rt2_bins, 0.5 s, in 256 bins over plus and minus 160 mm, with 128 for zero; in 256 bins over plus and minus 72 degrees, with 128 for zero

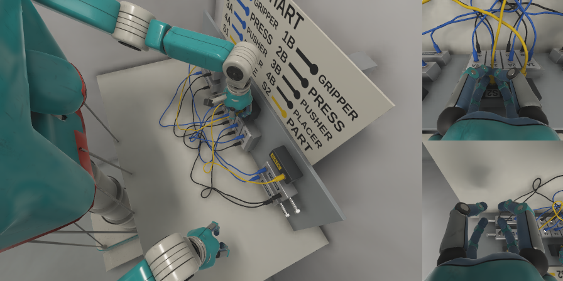R 300 -330 161, 44 0 -90, 63 71 31, 30, tips 0 -22 123, 22 0 123, 0 22 123, -22 0 123. L 513 -17 210, 14 0 -99, -68 72 -10, 8, tips 0 6 122, 9 0 123, 0 -15 123, -13 0 124. Base. Camera 237 -331 764, 26 40 -88, 91 -40 9

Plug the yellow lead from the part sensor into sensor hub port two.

0 128 128 128 128 128 128 193 128 128 128 128 128 128 128 128 128 128 128 128 120 128 128 128 128 128 255 128 128 128 128 128 128 128 128 128 128 128 128 128 128 128
